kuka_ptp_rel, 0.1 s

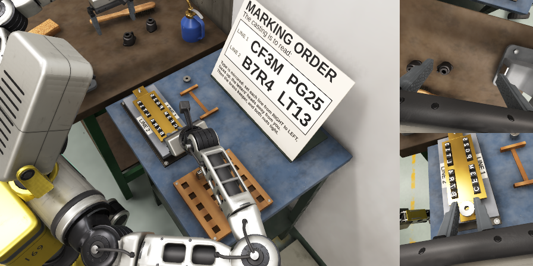R joints 111 58 -108 126 -69 41 -16, 383 -70 70, 16 68 -72, 97 -24 0, 26. L joints 121 43 -109 66 -70 102 -82, 518 323 164, 0 0 -100, -97 23 0, 110. Torso joints 355. Base. Camera 52 -487 912, 38 37 -85, 67 -74 -2

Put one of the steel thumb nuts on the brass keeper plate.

R: PTP_REL {A1 -0.21, A2 -0.01, A3 -0.11, A4 0.03, A5 -0.26, A6 -0.19, A7 0.01}
R: GRIP(0.0)
